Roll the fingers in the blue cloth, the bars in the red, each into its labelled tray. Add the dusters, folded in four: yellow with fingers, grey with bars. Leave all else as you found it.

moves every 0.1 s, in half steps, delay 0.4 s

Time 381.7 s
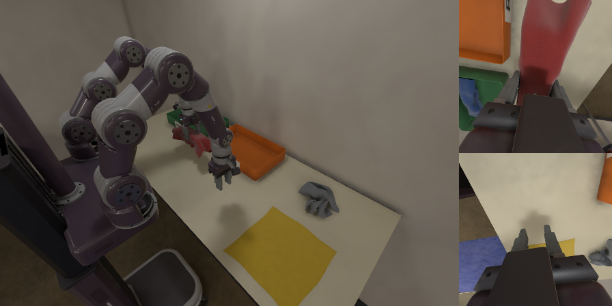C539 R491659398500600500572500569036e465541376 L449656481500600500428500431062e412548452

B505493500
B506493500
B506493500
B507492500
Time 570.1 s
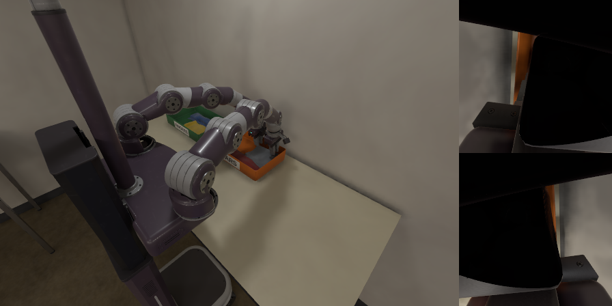C539 R555681478514598513571481568018e515592418 L537682497513598513429519432018e476593459

R478450473500500500509 L470452480500500500509
R477458461498500501500 L460460481497500503500
R480468445497500505508 L445466483497500505507
R482472429494500507500 L429468485495500505500
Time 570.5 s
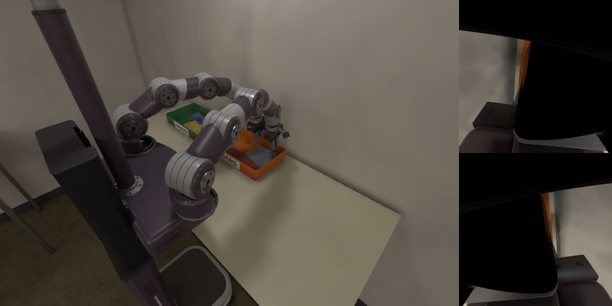C539 R553670476516598515570478568022e513578416 L534670495516598515429522433022e473579457

R485472417495500505507 L418470488494500507508
R486474413495500505500 L411472491494500507500
R486478413494500507507 L411476493494498507507
R486484420494500507500 L417482494494500507500
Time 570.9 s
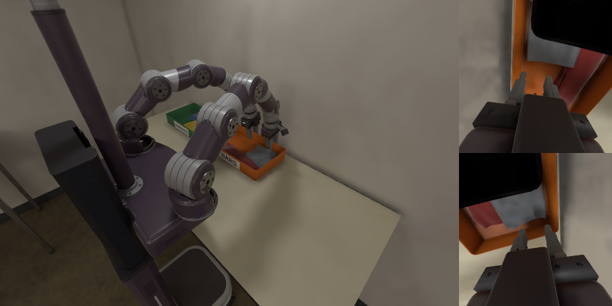C539 R549664467514598514571480568039e511568413 L526664492514598514429520432038e469569455

R491488433493500504507 L431488496494500507507
R492492452492500506500 L451492497496500507500
R495494472 L469496498497500505500
R497498487
